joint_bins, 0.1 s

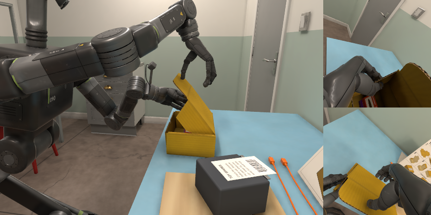R joints 112 4 -73 60 73 -102 59, 589 16 225, -27 3 -96, 96 -10 -27, 66, tips 15 7 125, 21 87 126, 4 88 125, -12 88 121, -27 90 109. L joints 41 12 -38 120 -27 -93 129, 584 109 118, 87 -37 -32, -35 -93 12, 0, tips 15 -34 124, 21 -48 125, 4 -49 124, -13 -48 122, -25 -48 109. Torso joints 181. Base. Camera 508 -766 356, -4 96 -29, 100 4 0

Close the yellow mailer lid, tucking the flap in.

128 129 127 129 129 128 129 176 128 128 127 128 128 128 128 128 128 128 128 128 128 128 128 128 128 128 128 128 128 128 4 128 128 128 128 128 128 128 127 128 128 128 128 128 128 128 128 128 128 128
